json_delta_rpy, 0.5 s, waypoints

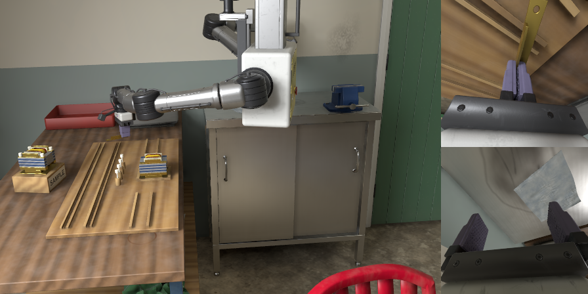R 48 -623 283, 0 0 -100, 0 100 0, 94. L 624 -1 65, 1 0 -100, 65 -76 1, 2. Base. Camera -195 1794 703, 20 -92 -35, -98 -21 -2

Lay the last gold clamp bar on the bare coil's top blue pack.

{"right": {"position": {"x": 0.0, "y": 0.1, "z": -0.1}}, "left": {"position": {"x": -58.0, "y": 78.5, "z": 22.3}, "rotation": {"roll": 0.0, "pitch": 0.6, "yaw": 49.0}, "grip": 0.00}, "base": {"forward": 0.1, "left": 0.0, "turn_left": 0.0}}
